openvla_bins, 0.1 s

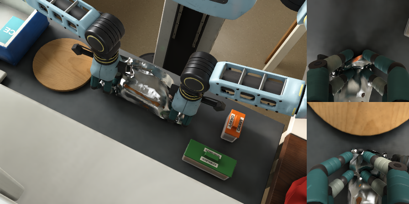R -128 -55 921, -10 43 90, 35 -83 44, 14, tips 19 -16 131, 19 15 131, -19 12 130, -19 -15 131. L 76 31 904, -10 43 90, -35 83 -44, 14, tips 18 15 131, 19 -15 131, -19 -14 131, -19 15 131. Base. Camera 834, 11 -43 -90

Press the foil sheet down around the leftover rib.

128 128 128 128 128 128 34 128 128 128 128 128 128 128 129 128 128 128 128 128 128 128 128 128 128 32 128 128 128 128 128 128 128 128 128 128 128 128 128 128 128
